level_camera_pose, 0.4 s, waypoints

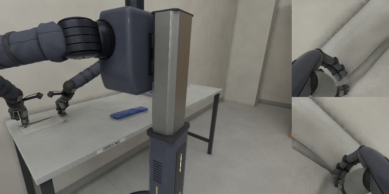R -525 397 947, -3 100 2, -80 -4 60, 0, tips 17 40 122, 23 55 125, 6 56 124, -10 43 56, -22 42 51. L -661 396 809, -2 100 2, 61 3 -80, 13, tips 15 -30 125, 24 -60 126, 7 -57 125, -10 -40 66, -21 -39 59. Base. Camera 1211, 0 29 96, 100 0 0
R369599487497600502420496560000t500500500i500500500m500500500r500500500l500500500 L335599452498600502561503420013t500500500i500500500m500500500r500500500l500500500 B500500500

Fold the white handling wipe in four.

R369600487498600502420497560000t500510497i499493498m499494498l500501500 L334600452498600503561503421000t500489499i500509500m500508500r500499499
